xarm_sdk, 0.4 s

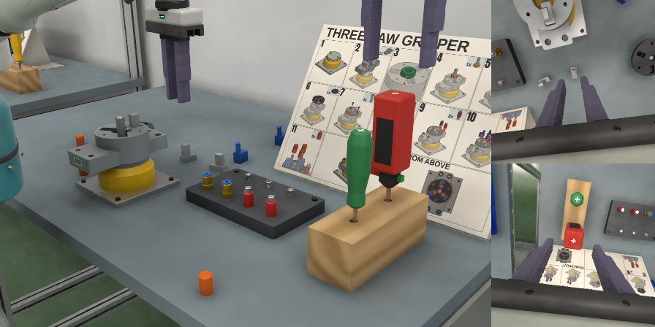R 577 -335 278, 0 0 -100, -25 97 0, 70. L 465 134 144, -1 0 -100, -18 98 0, 27. Base. Camera 53 -853 414, 46 81 -37, 86 -50 -3
right.set_servo_cartesian([577.1, -335.0, 278.5, -179.9, -0.2, -165.5])
right.set_gripper_position(466)
left.set_servo_cartesian([465.1, 133.9, 144.2, 179.9, -0.5, -169.9])
left.set_gripper_position(181)
base.move(0.0, 0.0, 0.0)

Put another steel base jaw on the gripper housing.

right.set_servo_cartesian([577.1, -334.9, 278.4, -179.9, -0.3, -165.5])
left.set_servo_cartesian([474.5, 136.2, 67.0, 180.2, 0.1, -172.2])
base.move(-0.1, 0.0, 0.0)
